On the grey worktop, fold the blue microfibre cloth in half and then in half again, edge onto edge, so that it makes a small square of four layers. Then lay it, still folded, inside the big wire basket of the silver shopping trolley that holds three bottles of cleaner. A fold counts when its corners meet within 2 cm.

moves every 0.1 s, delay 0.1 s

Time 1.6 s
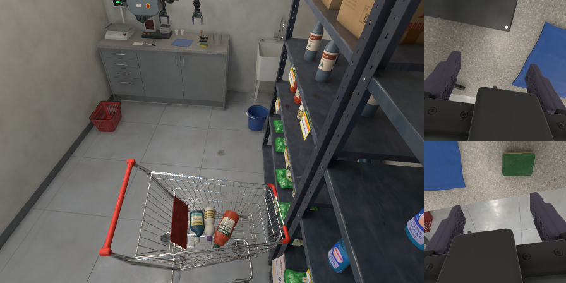C543 R458731999500600500599500488094e475629960 L348746999500600500599500488094e296710999

hold
R500497500 L500497500
R500491500e500491500 L500491500e500491500
R500483500e500482500 L500483500e500482500
R501477501e500478500 L501477501e500478500
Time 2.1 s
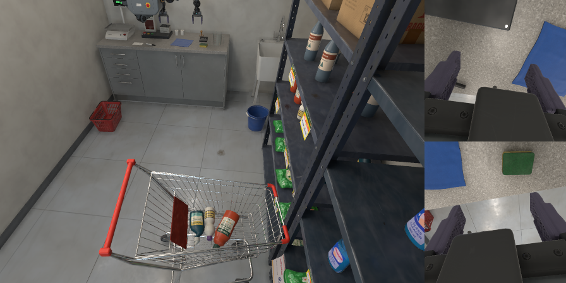C543 R458728999500600500599500488094e475628960 L348742999500600500599500489094e296709999

R500475500e500480498 L500475500e500479501
R500477499e500480498 L500476500e500479501
R500480500e500479500 L500480500e500480500
R500480500e500480501 L500481500e500480500
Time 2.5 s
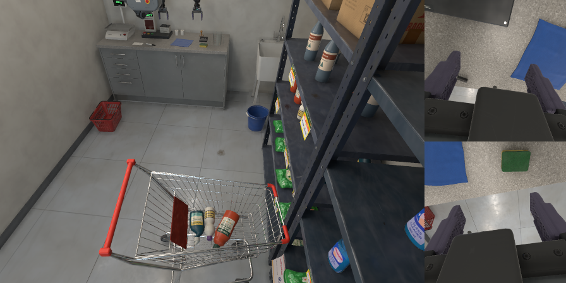C543 R458717999500600500599500488094e475619959 L348732999500600500599500489094e296699999

R500481500e500480501 L500482499e500480499
R500487500e500480503 L500487500e500481498
Re500488502 L500495500
hold
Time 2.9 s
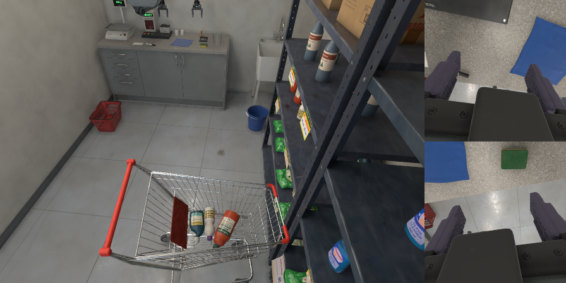C543 R458710999500600500599500488094e475610960 L348725999500600500599500489094e296690999

hold
hold
hold
L496511493500504500460
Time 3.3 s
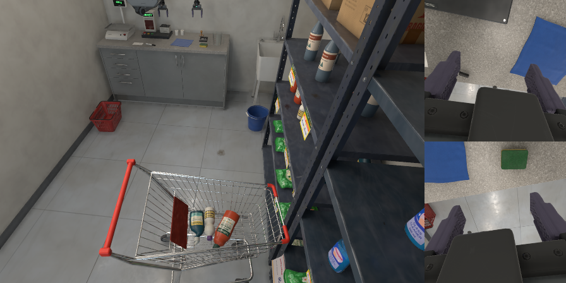C543 R458711999500600500599500488094e475609960 L348725999500600500599500489094e296690999

L492525486500508500460
L487539478500512500460
L485546475500515500500
L483549471500518500460
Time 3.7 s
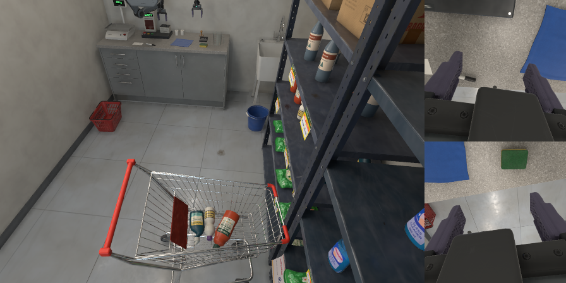C543 R458710999500600500599500488094e475609960 L344738999500600500597500474081e292695999

L482545470500520500460
L482533469500524500467
L483521471500527500500
L483512472500528500500
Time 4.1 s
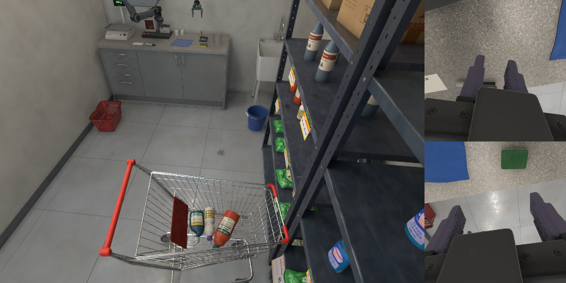C543 R458711999500600500599500488094e475609960 L336755999500600500583500444027e284703989

L483508472500528500500
L483508472500528500500
L484508473500528500500
L484507472499528500500
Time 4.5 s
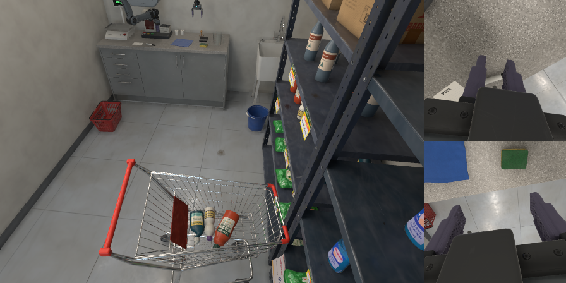C543 R458711999500600500599500488094e475609960 L329759999500600501551501414026e276707977

L484507472499528500500
L484507473500528500500
L484507473500527500500
L486507476500524500500
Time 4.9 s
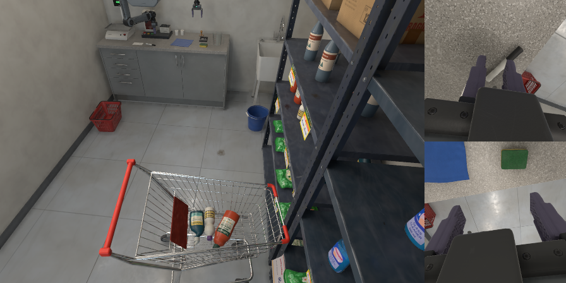C543 R458711999500600500599500488094e475609960 L322762999500600500510500400026e270708964

L489506480500521500500
L491504485500516500500
L493503489500511500500
hold
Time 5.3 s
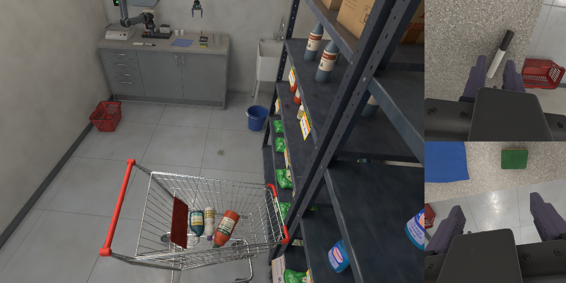C543 R458711999500600500599500488094e475609960 L317764999500600501481501402026e265707956

L499500498
L500499500499500500500
L500500500
L501500500500500500500
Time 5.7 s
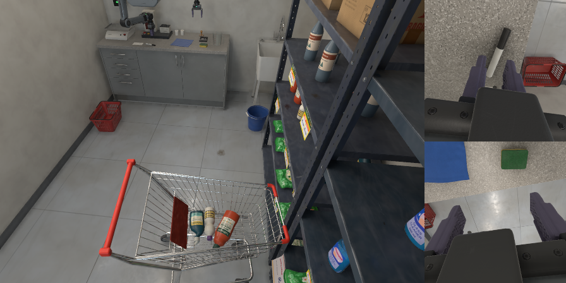C543 R458711999500600500599500488094e475609960 L316765999500600500478500402026e264707954

hold
hold
R500501500
R500503500501498500500
R500506501503496500500
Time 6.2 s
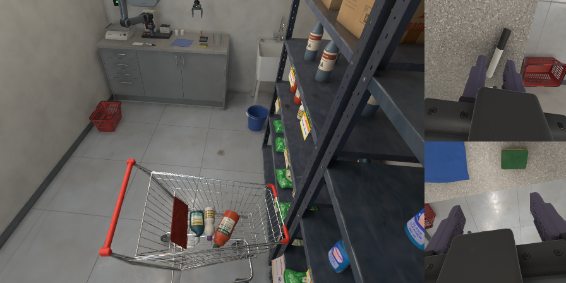C543 R458711999500600500599500488094e474609960 L316765999500600500478500402026e264707954

R500509501504495501500
R501513502505493501500
R501516503506491500500
R500519503507490499500
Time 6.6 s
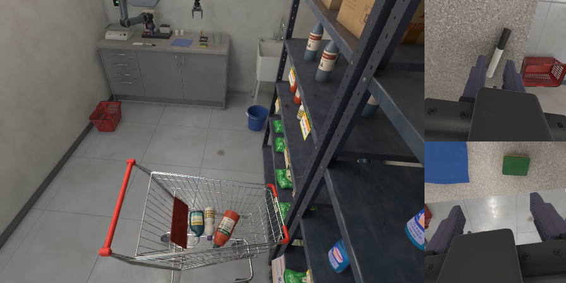C543 R459715999499600505600501496094e475614957 L316765999500600500478500402026e264707954

R499521503508489499500
R498523503508488498500
R496525504509488497500
R495527503510487496500e495542475
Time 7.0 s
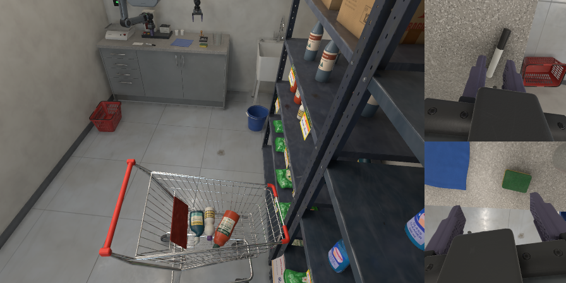C543 R458724999499599516599499513094e476624950 L316765999500600500478500402026e264707954

R492528503510487495500e492545474
R491529503509487493500e489543477
R488530502508487492500e486543477
R485530500506487491500e482545478
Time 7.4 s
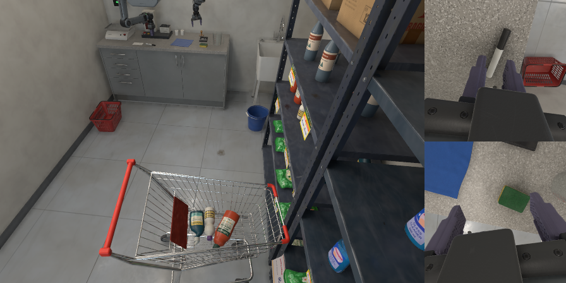C543 R455736999502595530594488532094e473642940 L316765999500600500478500402026e264707954

R482530498505488490500e478545479
R478529498503489490500e474545481
R475528496501489489500e469545482
R471526495499489490500e466544484
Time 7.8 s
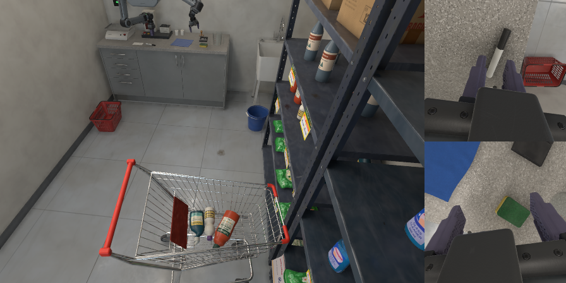C543 R447750999508592538584473548094e463662931 L316765999500600500478500402026e264707955

R467525493497489491500e463541487
R464523493495489491500e461539489
R460520492493489492500e458536492
R457517491491488494500e457532495
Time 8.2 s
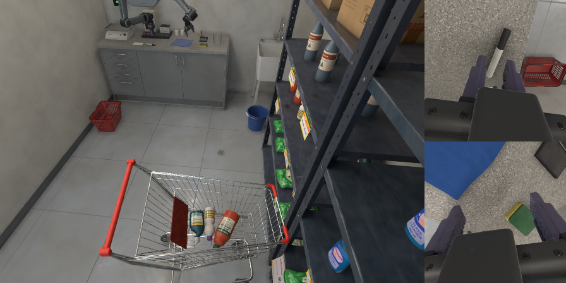C543 R433761999516592535570464562094e447680925 L316765999500600500478500402026e264707955

R455514491490488496500e457528497
R454511492490488498500e457526499
R453508492490488500500e458522500
R453504492490488501500e459518502
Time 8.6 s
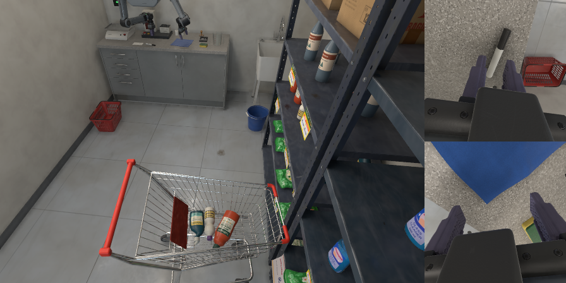C543 R413767999516596525555471578094e428694923 L316765999500600500478500402026e264707955

R454501492490488502500e462515503
R457499493490488503500e465513504
R460497494491489503500e467510504
R463496495493490504500
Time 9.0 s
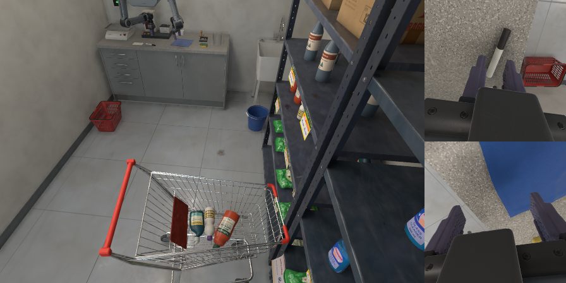C543 R393768999510599512540485591094e411701925 L316765999500600500478500402026e264707955

R467495495494491504500
R473495497495492504500 L500500500
R479495498496493503500
R484496498497495502500e489502502
